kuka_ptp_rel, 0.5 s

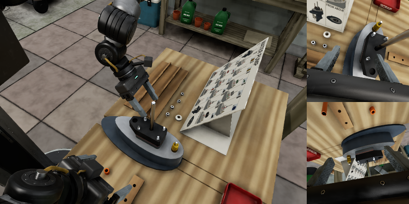R joints 87 27 -97 119 -48 -16 102, 469 -9 992, 17 56 -81, -96 29 0, 110. L joints 90 47 -110 139 -63 -54 -13, 478 247 967, 63 -13 -76, -11 -99 8, 76. Torso joints 786. Base. Camera 602 -128 1468, -18 61 -77, 94 34 5

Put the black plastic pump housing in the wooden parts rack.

R: PTP_REL {A1 -0.34, A2 -0.27, A3 -0.19, A4 -0.25, A5 0.15, A6 -0.35, A7 -0.23}
L: PTP_REL {A1 2.24, A2 -15.70, A3 -7.94, A4 -4.41, A5 -3.62, A6 -3.84, A7 11.94}
SET_torso({t1 3.4})
